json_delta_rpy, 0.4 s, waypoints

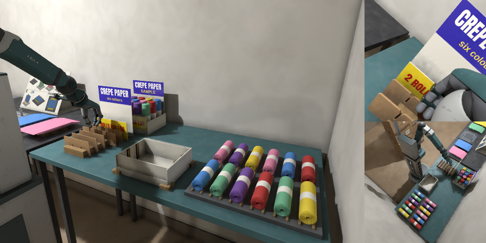R 103 -541 77, 5 -3 -100, -1 -100 3, 12, tips 15 33 124, 21 61 125, 4 60 125. Base. Camera -722 171 432, 43 -84 -32, -89 -45 0

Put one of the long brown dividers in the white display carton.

{"arm": {"position": {"x": 0.1, "y": -0.4, "z": -25.6}, "grip": 0.12, "thumb": {"thumb_x": 0.2, "thumb_y": -0.1, "thumb_z": 0.0}, "index": {"index_x": 0.0, "index_y": 0.1, "index_z": 0.0}, "middle": {"middle_x": 0.0, "middle_y": 0.2, "middle_z": 0.0}}, "base": {"forward": 0.1, "left": 0.0, "turn_left": 0.0}}
